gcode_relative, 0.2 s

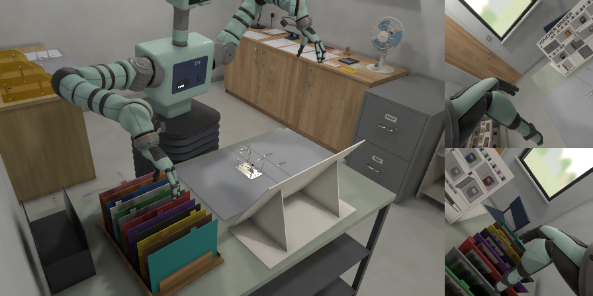R 549 -479 1026, 6 -6 -100, 100 -5 6, 81, tips 13 -10 103, 18 89 104, 3 90 105. L 468 309 1197, 0 0 -100, -100 0 0, 81, tips 13 10 103, 18 -89 104, 3 -90 105. Base. Camera 1146 -902 1601, -58 62 -53, 72 70 3

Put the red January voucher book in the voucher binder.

T1 G91 G1 X-8.4 Y0.1 Z-5.7 A2.6 B2.3 C-2.9 S80.6
